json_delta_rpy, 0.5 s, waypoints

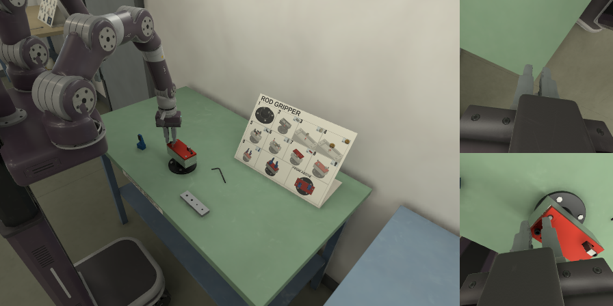R 415 -22 906, -1 0 -100, 77 -64 0, 18. L 310 341 1080, 0 -1 -100, -93 -36 1, 13. Base. Camera -69 -892 1602, 54 57 -62, 74 -67 3

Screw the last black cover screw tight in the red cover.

{"right": {"position": {"x": -8.6, "y": 1.2, "z": -0.1}, "rotation": {"roll": 0.4, "pitch": -0.5, "yaw": 67.4}, "grip": 0.14}, "left": {"position": {"x": 0.1, "y": 0.1, "z": -0.1}}, "base": {"forward": 0.1, "left": 0.0, "turn_left": 0.0}}
